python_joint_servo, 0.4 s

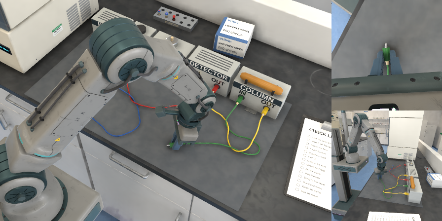R joints 37 38 9 110 -1 45 -158, 441 -199 837, -16 18 -97, 77 64 0, 13. Torso joints 505. Base. Camera -118 -475 1804, 53 30 -79, 52 -85 3
arm.servo_j([0.647, 0.668, 0.157, 1.924, -0.021, 0.784, -2.764])
arm.gripper.move(0.013)
torso.move(0.505)
base.move(0.000, 0.000, 0.000)

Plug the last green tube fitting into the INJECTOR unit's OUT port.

arm.servo_j([0.634, 0.575, 0.135, 1.934, 0.117, 0.826, -2.525])
arm.gripper.move(0.000)
